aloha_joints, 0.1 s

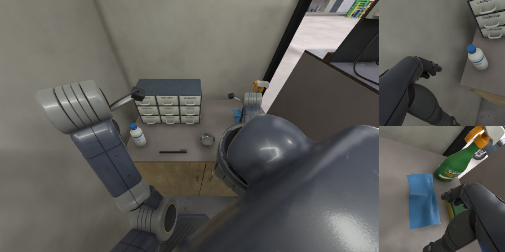R joints 90 32 -28 94 1 -85 22, 243 -679 81, 1 -5 -100, 12 -99 5, 93, tips 15 -7 124, 21 100 126, 4 103 125, -12 103 121, -28 99 105. L joints -65 63 22 99 -54 -115 7, 423 -61 281, 0 0 -100, -100 0 0, 96, tips 15 12 123, 21 -106 124, 4 -106 125, -13 -107 122, -28 -104 102. Torso joints 572. Head -45 48. Camera 88 -59 612, 47 -47 -75, -71 -71 0
[-1.143, 1.092, 0.384, 1.719, -0.941, -2.015, 0.123, 1.00, 0.015, 0.012, 0.123, 0.021, -0.106, 0.124, 0.004, -0.106, 0.125, -0.013, -0.107, 0.122, -0.028, -0.104, 0.102, 1.570, 0.563, -0.482, 1.637, 0.018, -1.484, 0.387, 0.97, 0.015, -0.007, 0.124, 0.021, 0.100, 0.126, 0.004, 0.103, 0.125, -0.012, 0.103, 0.121, -0.028, 0.099, 0.105, 0.572, -0.784, 0.839]

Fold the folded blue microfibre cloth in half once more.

[-1.142, 1.092, 0.384, 1.719, -0.941, -2.015, 0.123, 1.00, 0.015, 0.012, 0.123, 0.021, -0.106, 0.124, 0.004, -0.106, 0.125, -0.013, -0.107, 0.122, -0.028, -0.104, 0.102, 1.502, 0.564, -0.508, 1.611, -0.128, -1.477, 0.583, 0.75, 0.015, 0.007, 0.124, 0.021, 0.092, 0.125, 0.004, 0.091, 0.125, -0.012, 0.091, 0.121, -0.028, 0.088, 0.109, 0.572, -0.784, 0.839]
